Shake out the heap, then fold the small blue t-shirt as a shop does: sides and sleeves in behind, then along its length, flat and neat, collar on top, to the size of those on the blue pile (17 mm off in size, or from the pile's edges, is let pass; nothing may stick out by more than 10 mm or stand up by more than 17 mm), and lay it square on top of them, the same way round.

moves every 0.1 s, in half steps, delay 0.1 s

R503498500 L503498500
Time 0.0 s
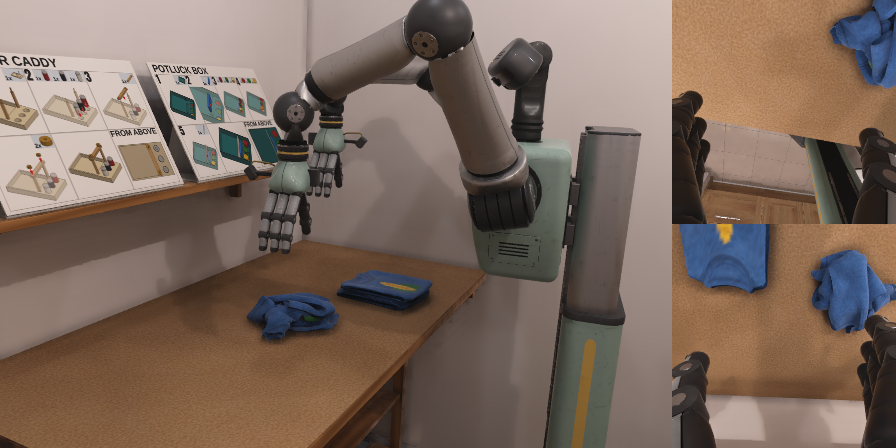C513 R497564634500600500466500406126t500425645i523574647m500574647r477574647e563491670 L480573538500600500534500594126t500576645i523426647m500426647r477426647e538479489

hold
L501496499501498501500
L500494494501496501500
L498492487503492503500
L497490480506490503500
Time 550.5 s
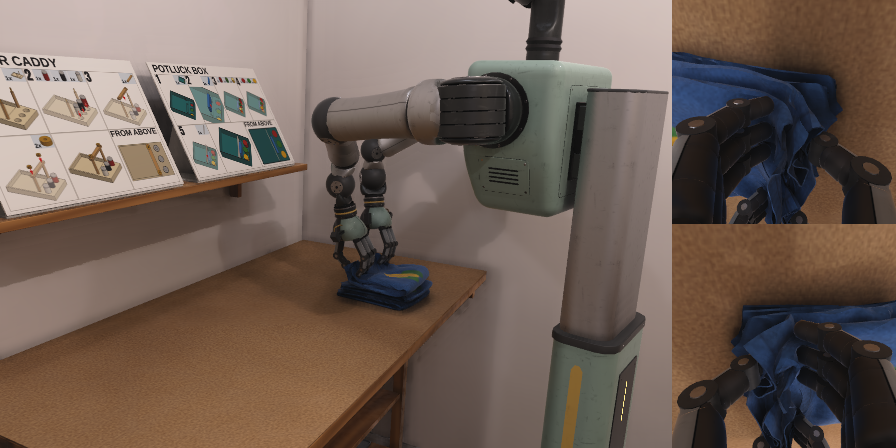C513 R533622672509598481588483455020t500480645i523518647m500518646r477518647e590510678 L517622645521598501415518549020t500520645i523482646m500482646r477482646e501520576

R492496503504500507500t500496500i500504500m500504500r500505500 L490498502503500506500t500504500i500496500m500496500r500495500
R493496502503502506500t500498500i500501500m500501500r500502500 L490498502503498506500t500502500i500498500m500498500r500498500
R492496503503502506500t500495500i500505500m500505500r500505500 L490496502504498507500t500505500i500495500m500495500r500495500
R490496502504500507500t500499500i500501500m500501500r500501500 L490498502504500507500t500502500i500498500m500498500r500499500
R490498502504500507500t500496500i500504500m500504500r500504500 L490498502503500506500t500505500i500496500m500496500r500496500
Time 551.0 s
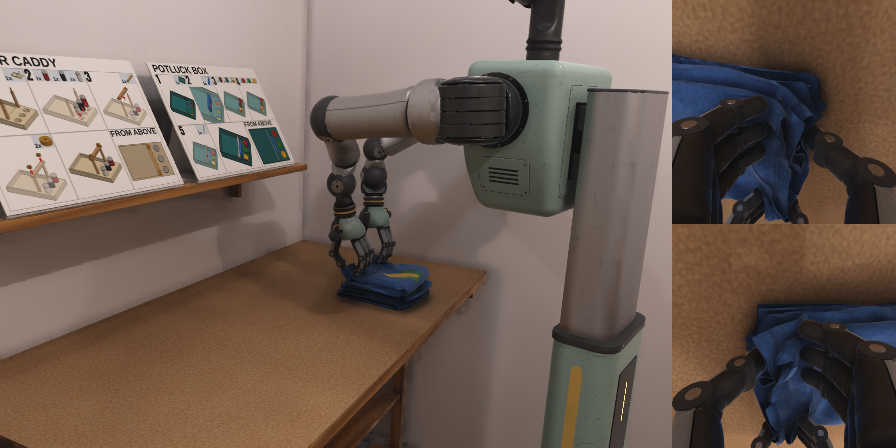C513 R531621674504599484588489453026t500477645i523521647m500521646r477521647e592510679 L514622647516599504413512549028t500524645i523478647m500478646r477478646e500519575

R489498503504502504500t500499500i500501500m500501500r500501500 L490498502503500506500t500502500i500499500m500499500r500498500
R490498505504502504500t500495500i500505500m500504500r500504500 L489498503504498507500t500505500i500495500m500495500r500495500
R490498505504500507500t500493500i500507500m500507500r500507500 L489498503503498506500t500507500i500493500m500493500r500493500
R493498502t500490500i500510500m500510500r500510500 L494498500502500504500t500510500i500490500m500490500r500490500
Rt500489500i500511500m500511500r500511500 Lt500511500i500489500m500489500r500489500
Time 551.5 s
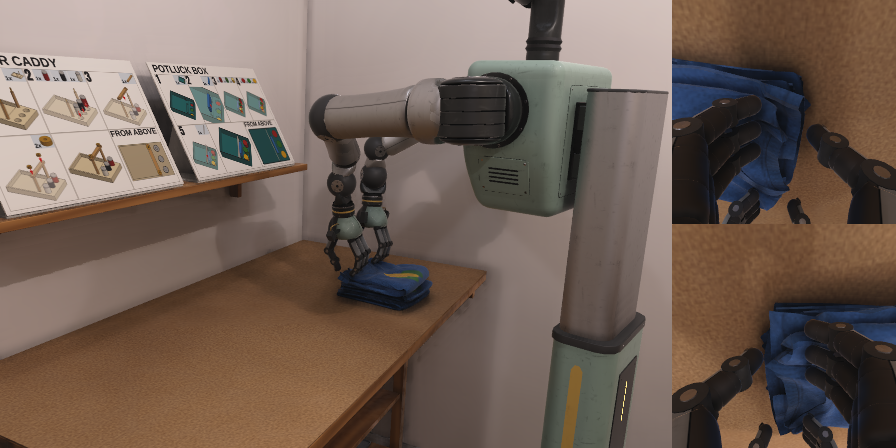C513 R527622676498599488588496453038t500472645i523527647m500527647r477527647e593510679 L510621648510599508413505548041t500530645i523471647m500471646r477471647e499518575

Rt500488500i500512500m500512500r500512500 Lt500512500i500488500m500488500r500488500
Rt500487500i500512500m500512500r500512500 L500498497t500512500i500488500m500488500r500488500
Rt500487500i500512500m500512500r500512500 Lt500513500i500488500m500488500r500488500
Rt500487500i500512500m500512500r500512500 Lt500513500i500488500m500488500r500488500
Rt500487500i500512500m500512500r500512500 Lt500511500i500490500m500490500r500490500
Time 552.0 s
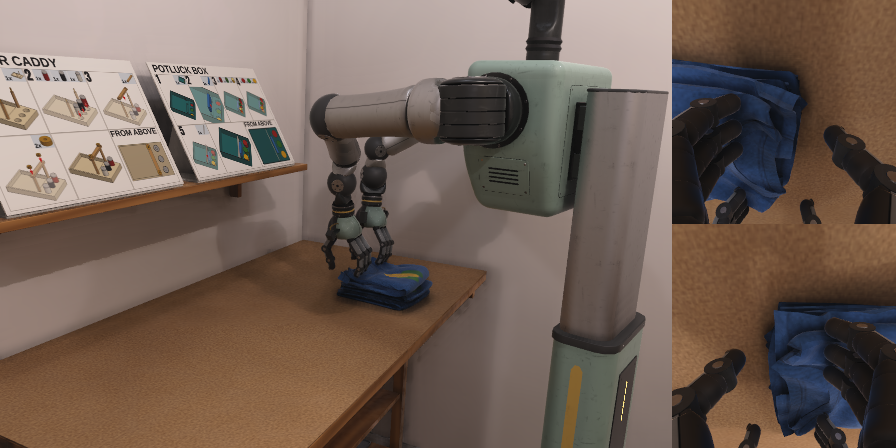C513 R527621676497599488588497453071t500455645i523544647m500544647r477544647e593510679 L510621649509599508413504549074t500546645i523454647m500454647r477454647e500518575

Rm500508500
hold
hold
Rt500507500i500499500m500499500r500500499 L501498496t500494500i500501500m500502500r500501500
R503498497501500501500t500511500i500495500m500495500r500496500 L504498496500500503500t500490500i500505500m500505500r500505500
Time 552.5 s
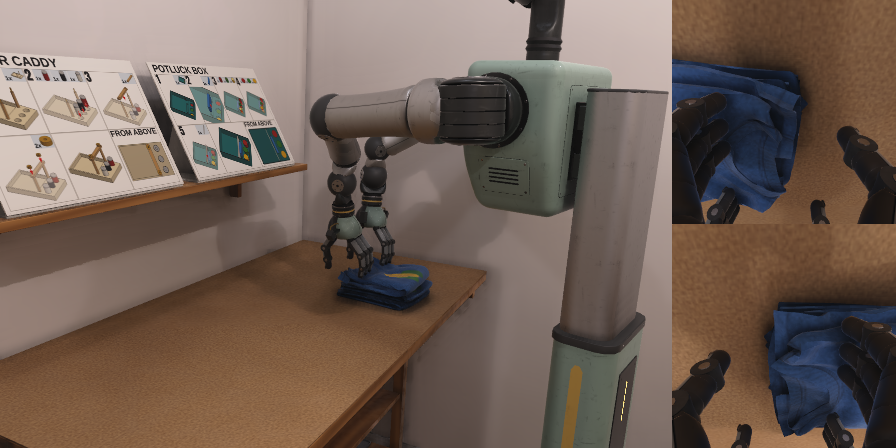C513 R527621676497599488588497453094t500444645i523555647m500555647r477555647e593510679 L510621649509599508413504549093t500556645i523445647m500445647r477445647e500518575

R504498496503500503500t500512500i500492500m500492500r500492500 L506496497500500506500t500488500i500508500m500509500r500508500
R504496493506502503500i500490500m500490500r500490500 L508496497500500506500i500510500m500510500r500511500
R504496493506502503500i500489500m500489500r500489500 L507496496500498506500i500511500m500511500r500511500
R504498493506500503500i500490500m500491500r500490500 L505498494500498506500t500497500i500504500m500505500r500505500
R504498496504500504500t500504500i500496500m500495500r500495500 L504498496500500506500t500497500i500505500m500504500r500504500
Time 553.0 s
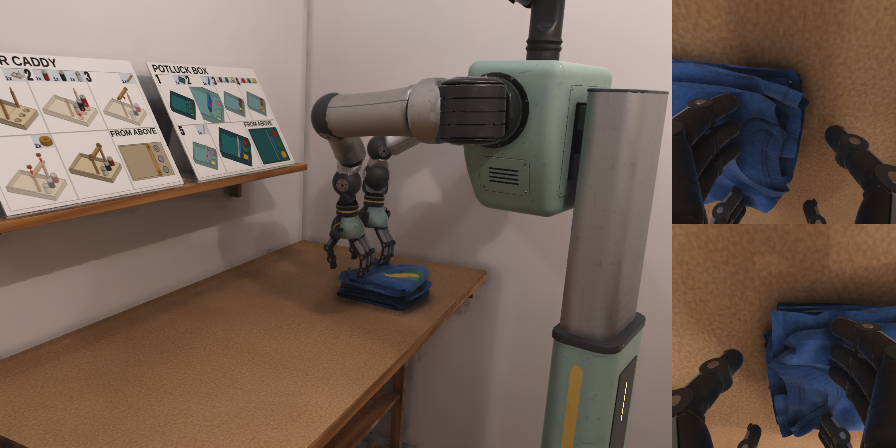C513 R528621676495600491588500452072t500455646i523545647m500545647r477545647e595510680 L512621649505600508412500548071t500545645i523455647m500456647r477456647e500517576

R503498497504500504500t500495500m500499500r500499500 L503498497500500506500t500504500i500501500
R503498494506500503500t500501500i500497500m500497500r500497500 L503498497500500506500t500496499i500507499m500506499r500507499
R503498494506500503500t500500499i500499500m500499500r500499500 L503498497502500507500t500498500i500502500m500501500r500501500
R501500496504500504500t500503499i500498500m500498500r500498500 L503500497t500494499i500502500m500502500r500502500
R503504497504500504500t500504500 L503504497502500504500t500499500i500499500m500498500r500498500
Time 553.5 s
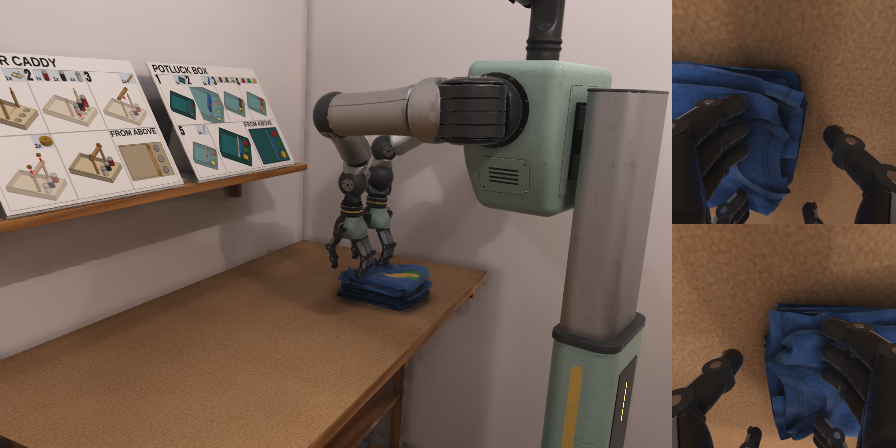C513 R528621675492600496588505452066t500455645i523539647m500539647r477539647e597509681 L512621648499600508412495548063t500543645i523461646m500462646r477462646e501517577

R504510496504500504500t500504500i500497500m500497500r500497500 L501508496500500506500i500499500m500499500
R503510497t500501500i500499500m500500499r500499500 L503510497502500504500
R500510497503502503500t500501500 L501510496502498504500
R499510499t500501500i500501500m500501500r500501500 L500508494502498504500
R500506497503500503500 L501506496
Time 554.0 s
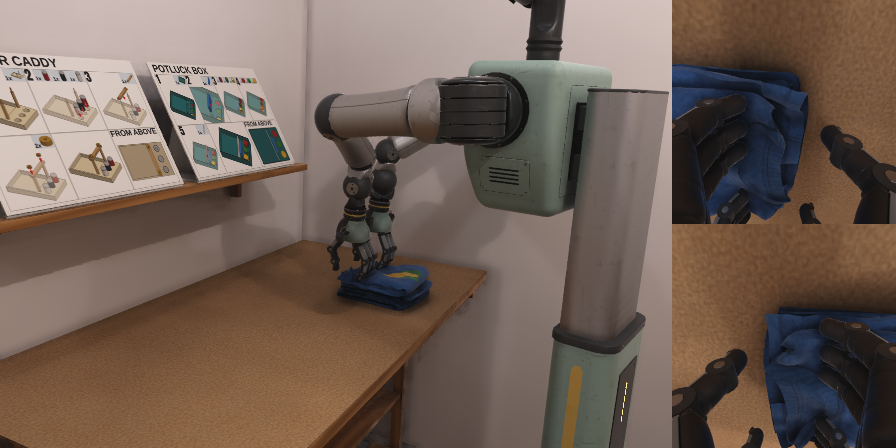C513 R528624675489599499587509452062t500459645i523538647m500538646r477538647e598511682 L513624648495599509412491547063t500541645i523460647m500461646r477460646e502518577

R500496497500500500500 L500496497499500499500
R501496499
Rr500501500 Lm500499501
hold
Lm500499500
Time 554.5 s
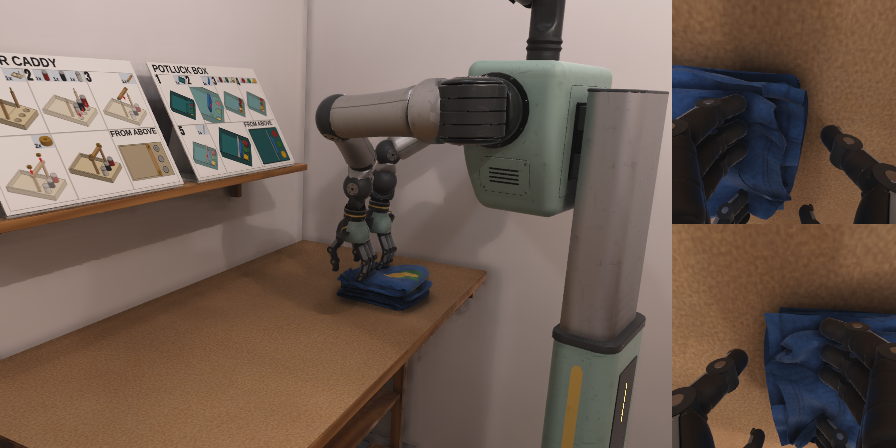C513 R528624675489599499587509452061t500459645i523538647m500539646r477538647e598511682 L513624648495600508412491547063t500541645i523460647m500461646r477460646e502518578

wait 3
L500500497
L500502497
hold
hold
Rm500501501
L500500497
Lr500500501
R499500499 L499500499
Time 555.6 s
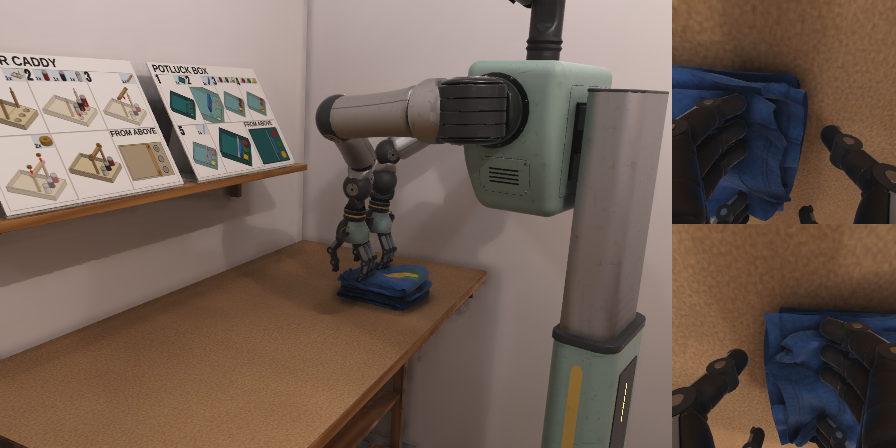C513 R528624675489599499587509452061t500459645i523538647m500539647r477538647e599511682 L512624648495600508412491547063t500541645i523460647m500460646r477460646e502518578

R497498500 L496500499
R496498502 L494500500
R493500504 L492500500
R492500506 L492500500501500501500
R492498506m500498500 L489498500m500500501
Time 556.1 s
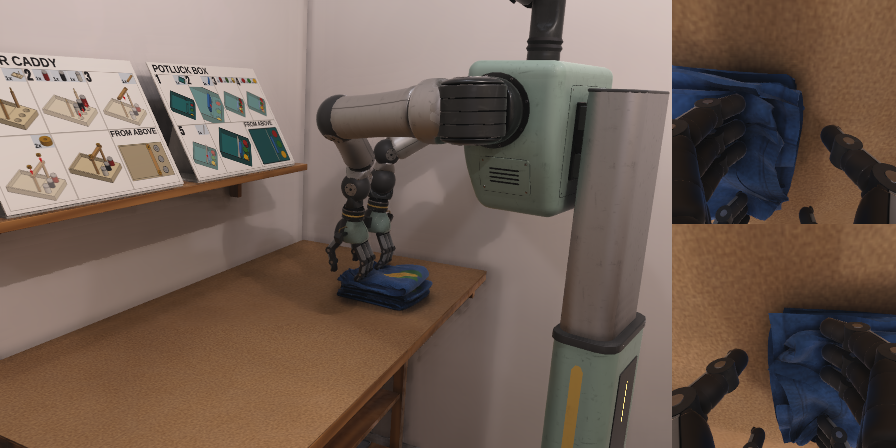C513 R527624676489599499587509452063t500459645i523538647m500540647r477539647e598511681 L511624649495600508412492547064t500541645i523460647m500459646r477459647e503519578

R490498507m500498499 L487498502
R490500507m500497499 L487500502m500501500r500501499
R493500504 L492500500m500502500
R497498500r500499500
Lm500503500
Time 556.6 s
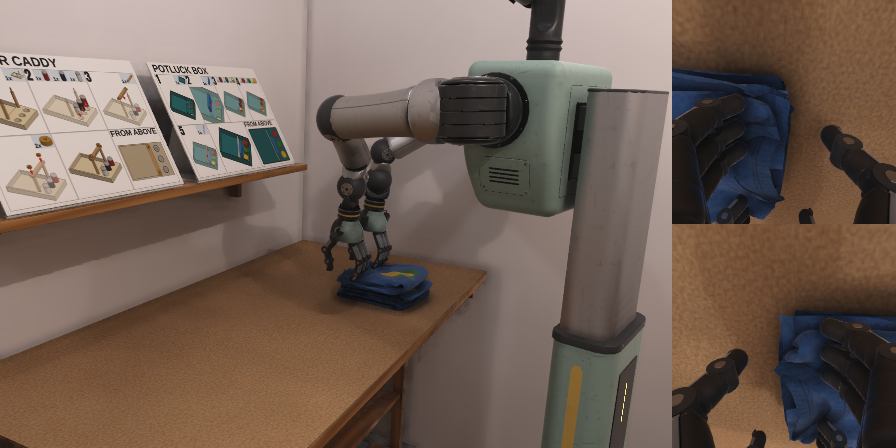C513 R525624678489599499587509451061t500459645i523538647m500539646r477539647e596511681 L508624650495599509412491547065t500541645i523460647m500458647r477460646e503519578

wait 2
Rr500498500
hold
R500490497 L500490497
R500474497 L499474499i500501500
R501460496501500499500 L500462497501500499500
R503454494500500497500m500500501r500501500 L503454494501502496500m500500499
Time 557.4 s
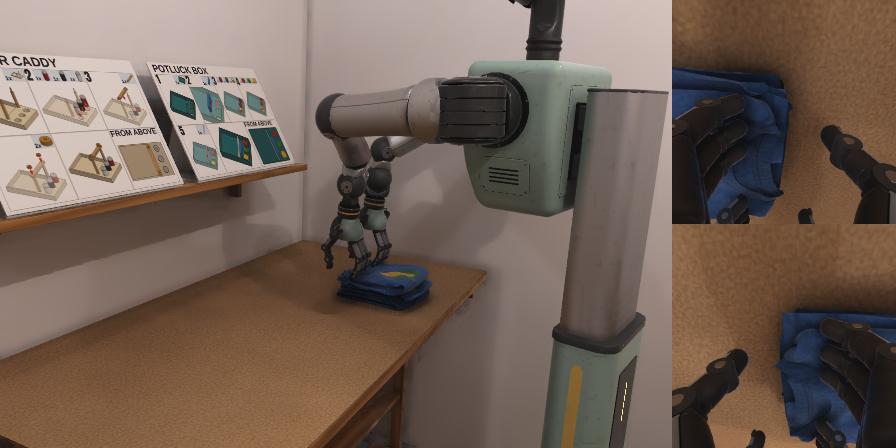C513 R525622678489599499587509452061t500459645i523538647m500538646r477538647e597510681 L508622650494599509412491547063t500541645i523460647m500461647r477460646e502517578

R512456487497498494500m500501500 L512454490501502493500m500499500
R523458478497498492500 L529460483501502490500m500499500
R537464469495500490500t500499500i500501500m500501500r500501500 L546464474504500487500
R547468462495500490500m500501500r500501500 L558470467502500486500
R551478457494498489500i500502500m500501500 L560476466501502487500
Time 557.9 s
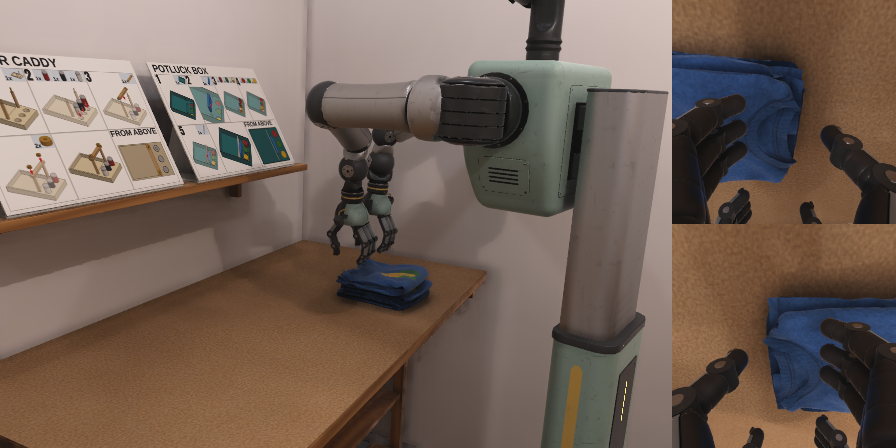C513 R530611674494600497588504452062t500459645i523538647m500539647r477539647e600503682 L514611647502599511412497548063t500541645i523460647m500460647r477460646e496511573

R548486460494500489500m500501500r500501500 L558484470501502487500
R546496463495500490500e509492503 L553494473500500489500
R544502465497500492500 L552502474498502490500
R546506466496500493500 L552506474498502493500
R546510469497498494500 L550510473497500494500e504508507
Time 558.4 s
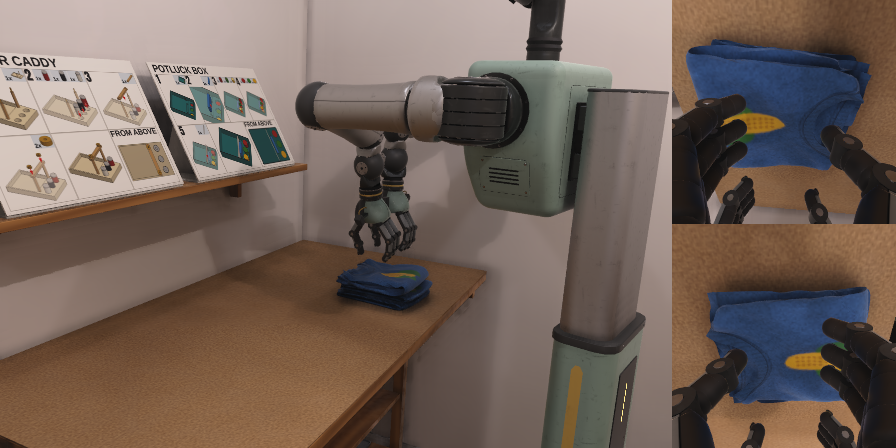C513 R543608664503600493588494452063t500459645i523540647m500540647r477539647e605501684 L530608640512599511413505549063t500541645i523460647m500460647r477460646e492513568

R542510473497498494500 L542510476497500494500
R530510479 L531510482498502496500
R518508487 L518506490
R507502493500500497500 L505502494499500499500
hold
